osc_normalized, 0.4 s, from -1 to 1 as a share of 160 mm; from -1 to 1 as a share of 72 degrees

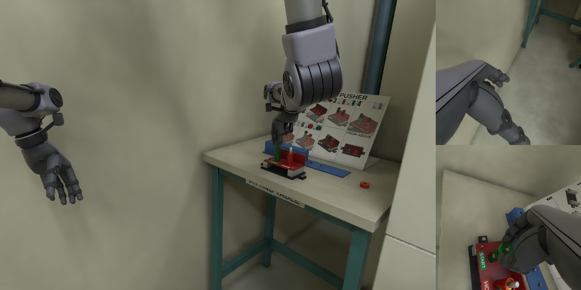R 458 -373 963, 0 0 -100, 100 -1 0, 19, tips 15 31 124, 22 65 125, 5 66 125, -12 43 56, -28 40 51. L 129 230 934, -52 -32 -79, -84 1 54, 96, tips 15 12 123, 26 -105 124, 5 -106 125, -16 -106 122, -40 -102 103. Base. Camera -475 -109 1253, 95 -5 -30, -4 -100 1

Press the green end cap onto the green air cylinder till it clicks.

[-0.001, 0.001, -0.018, 0.000, 0.000, 0.000, 0.90, 0.000, 0.000, 0.000, 0.000, 0.000, 0.000, 0.000, -0.008, -0.001, 0.000, 0.000, 0.000, 0.000, 0.000, 0.000, 0.000, 0.000, 0.000, 0.000, 0.000, 0.000, -1.00, 0.000, 0.000, 0.000, 0.000, 0.000, 0.000, 0.000, 0.000, 0.000, 0.000, 0.000, 0.000, 0.000, 0.000, 0.000, 0.000, 0.000, 0.000]
